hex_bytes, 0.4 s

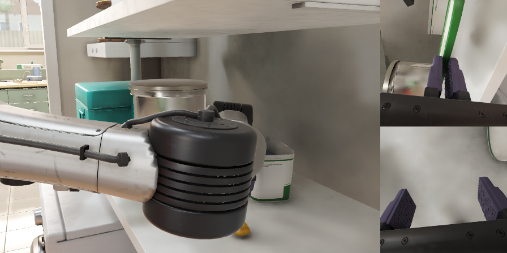R 67 286 711, -4 91 40, 99 0 11, 94. L -186 249 743, 97 10 21, -10 99 -2, 9. Base. Camera 340, 0 21 98, 100 0 0

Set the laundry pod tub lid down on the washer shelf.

7A080E7D98008008002B9800800800800800800FFA800800800
